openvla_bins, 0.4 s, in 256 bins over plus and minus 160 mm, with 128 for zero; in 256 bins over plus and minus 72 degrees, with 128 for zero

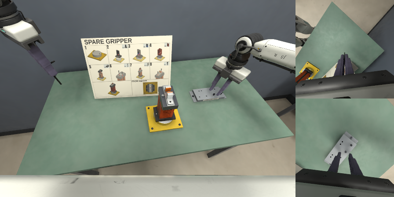R 355 -41 641, 0 59 81, 61 64 -46, 32. L -349 -98 443, 0 58 81, -83 -45 32, 4. Base. Head 0 54. Camera 1359, 0 -58 -81

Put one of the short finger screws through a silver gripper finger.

129 131 132 128 128 129 56 128 128 128 128 128 128 0 128 128 128 128 128
